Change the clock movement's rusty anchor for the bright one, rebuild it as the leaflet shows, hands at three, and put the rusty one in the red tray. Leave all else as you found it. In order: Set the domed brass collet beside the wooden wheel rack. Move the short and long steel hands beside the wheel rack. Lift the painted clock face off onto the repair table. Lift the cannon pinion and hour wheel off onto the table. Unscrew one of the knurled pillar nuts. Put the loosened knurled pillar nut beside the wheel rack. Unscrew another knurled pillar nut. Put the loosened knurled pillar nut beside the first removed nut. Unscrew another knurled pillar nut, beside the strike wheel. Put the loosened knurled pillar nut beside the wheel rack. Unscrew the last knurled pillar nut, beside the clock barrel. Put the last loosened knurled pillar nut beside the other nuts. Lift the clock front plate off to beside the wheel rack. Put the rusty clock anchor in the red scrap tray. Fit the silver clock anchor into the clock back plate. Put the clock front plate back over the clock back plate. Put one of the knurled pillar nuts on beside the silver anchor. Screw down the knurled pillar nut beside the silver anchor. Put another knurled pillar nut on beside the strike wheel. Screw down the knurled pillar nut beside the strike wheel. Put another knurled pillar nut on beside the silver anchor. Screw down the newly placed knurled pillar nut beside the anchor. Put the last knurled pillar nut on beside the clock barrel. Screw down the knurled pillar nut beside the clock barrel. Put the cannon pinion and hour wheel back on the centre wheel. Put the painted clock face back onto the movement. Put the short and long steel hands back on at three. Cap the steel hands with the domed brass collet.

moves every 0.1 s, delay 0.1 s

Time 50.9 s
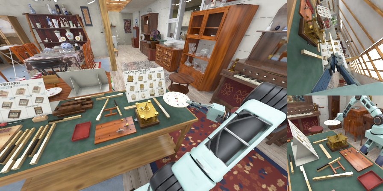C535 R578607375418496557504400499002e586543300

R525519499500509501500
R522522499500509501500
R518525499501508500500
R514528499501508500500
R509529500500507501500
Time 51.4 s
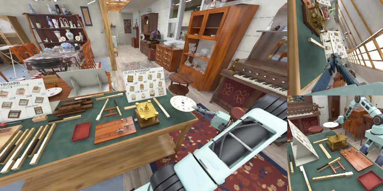C535 R592620374430496571504400498002e593551298

R504527500
R502525500
R501521500
R500518500
R500515500
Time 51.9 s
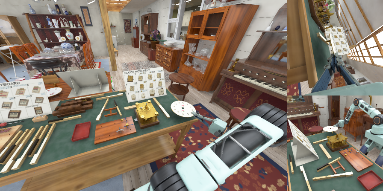C535 R594633374433496574504400498002e598561299

R500511500501501500500
R499508499
R499505499
R500503500
hold
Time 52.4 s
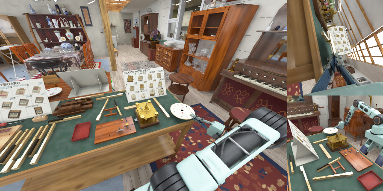C535 R594639374434496575504400498002e599565299

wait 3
R500500499
R500501499
R500502500
R500502501
R500501501
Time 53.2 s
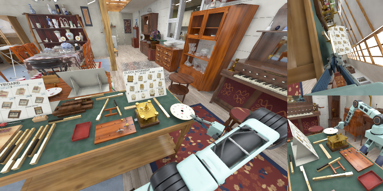C535 R594640374434496575504400498002e599566300

R500501500
R500501500
R500502500
hold
R500501500
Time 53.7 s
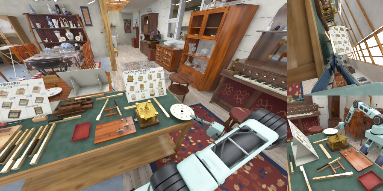C535 R594642374434496575504400498002e600568300

R500501501
R500502501
R500502500
R500502499
R500502499
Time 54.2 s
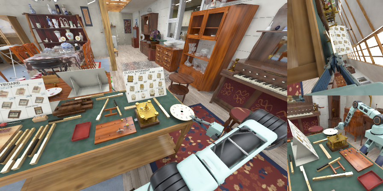C535 R594643374434496575504400498002e600569300

R500502500
R499502500
R500499500
hold
hold
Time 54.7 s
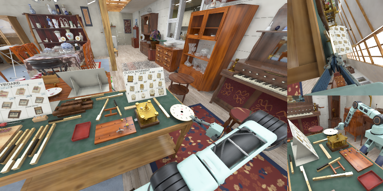C535 R594643374434495575504400497001e600569300

hold
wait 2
R499500500499500499514
R499500500498500498510
hold
hold
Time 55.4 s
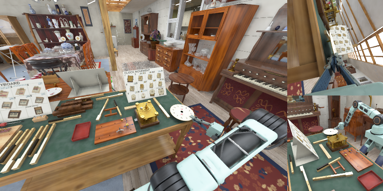C535 R594643374434498575502400500001e600568300

R500501500
hold
hold
hold
hold
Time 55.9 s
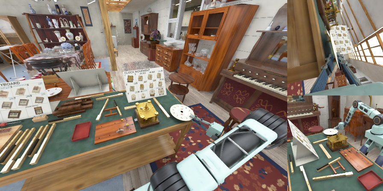C535 R594643374434498575502400500016e600568300

R502500497
R505500494
R508500491
R510500489
R511500488
R511500489
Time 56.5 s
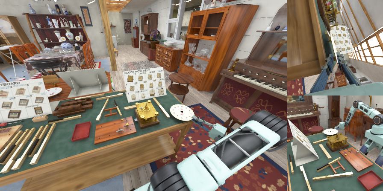C535 R598643371434499575502400500016e601568298

R510500489
R510500489
R506500493
hold
hold
